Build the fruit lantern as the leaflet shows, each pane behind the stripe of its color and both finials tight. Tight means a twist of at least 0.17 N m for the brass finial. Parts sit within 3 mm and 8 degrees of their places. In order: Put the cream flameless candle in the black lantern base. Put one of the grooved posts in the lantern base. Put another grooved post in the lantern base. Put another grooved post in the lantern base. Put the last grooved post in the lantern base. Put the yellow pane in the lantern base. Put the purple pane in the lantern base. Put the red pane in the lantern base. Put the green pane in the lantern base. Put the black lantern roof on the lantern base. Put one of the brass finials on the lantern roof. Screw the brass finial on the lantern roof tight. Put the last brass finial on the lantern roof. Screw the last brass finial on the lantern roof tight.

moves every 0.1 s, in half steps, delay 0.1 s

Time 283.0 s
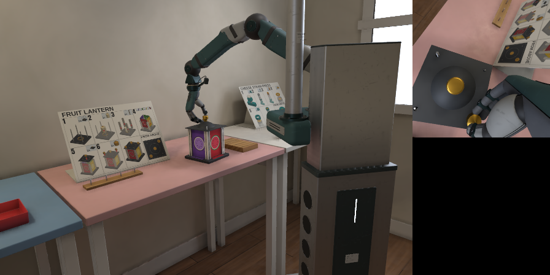C514 R492563613558580518424560476016t515531625i521561626m504564626e550467567

R502500517501610502500t500502499i500496499m500496499
R504502516501610502500t501505498i500492498m500494498
R508502516500610500500
R512500514500610500500
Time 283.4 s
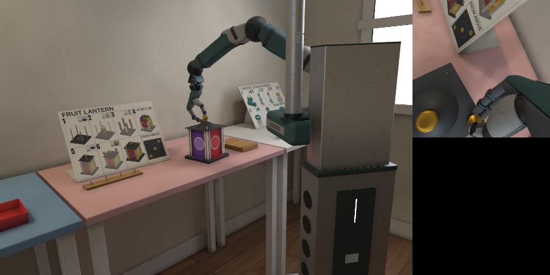C514 R492563614552580471430560539015t515532624i521560625m504564626e551469571

R514500511500610500500i499495499m500496499
R515500508500610500500
R518500504500608500500
R519500502500606500500
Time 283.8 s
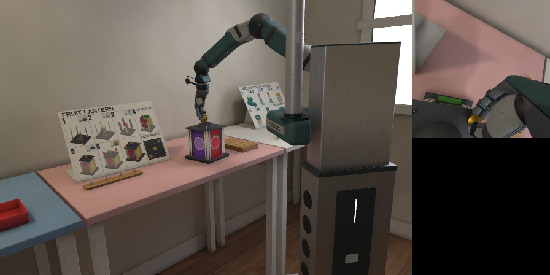C514 R493563616515580442480560578014t515532624i521559626m504563626e555467573

R519500497499606498500
R518500495499604498500
R516500492500602500500
R514500488500600500500
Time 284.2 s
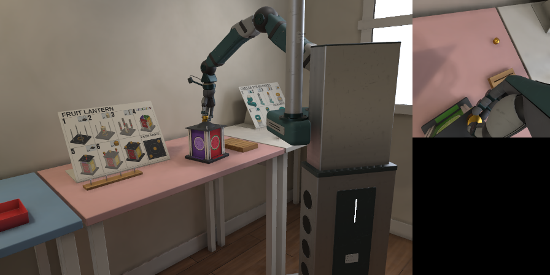C514 R494563616470580448539560570014t515533624i521559626m504564626e559461571

R511502486499598498500
R508502485499598498500
R505502484500598500500
R502500483500596500500
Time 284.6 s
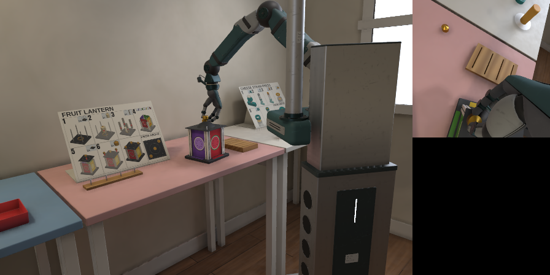C514 R496563615443580481576560525014t515533624i521559626m504563626e562457567

R498500483499594498500
R494500485499588498500
R494500489500556500500
hold
